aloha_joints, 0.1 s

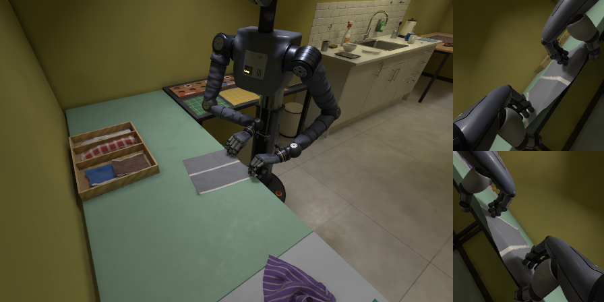R joints 18 8 -102 97 -58 -103 83, 317 39 9, 61 -21 -76, 79 15 59, 42, tips 13 -2 124, 21 56 125, 4 56 125, -13 57 122, -28 77 110. L joints -35 24 -2 112 -73 20 72, 369 197 7, 61 -20 -77, -56 58 -59, 39, tips 14 -3 124, 21 -60 126, 4 -56 125, -12 -56 122, -28 -76 109. Torso joints 757. Base. Camera 1058 568 732, -63 -48 -61, -62 78 2
[-0.611, 0.417, -0.036, 1.951, -1.267, 0.355, 1.255, 0.41, 0.014, -0.003, 0.124, 0.021, -0.060, 0.126, 0.004, -0.056, 0.125, -0.012, -0.056, 0.122, -0.028, -0.076, 0.109, 0.315, 0.146, -1.773, 1.700, -1.005, -1.805, 1.444, 0.44, 0.013, -0.002, 0.124, 0.021, 0.056, 0.125, 0.004, 0.056, 0.125, -0.013, 0.057, 0.122, -0.028, 0.077, 0.110, 0.757, 0.000, 0.000, 0.000]

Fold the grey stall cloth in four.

[-0.610, 0.271, 0.063, 1.888, -1.148, 0.522, 1.029, 0.39, 0.014, -0.003, 0.124, 0.021, -0.056, 0.125, 0.004, -0.056, 0.125, -0.013, -0.056, 0.122, -0.027, -0.076, 0.109, 0.310, 0.128, -1.802, 1.634, -1.074, -1.823, 1.465, 0.44, 0.013, -0.002, 0.124, 0.021, 0.056, 0.125, 0.004, 0.056, 0.125, -0.012, 0.057, 0.122, -0.028, 0.078, 0.110, 0.756, 0.000, 0.000, 0.000]
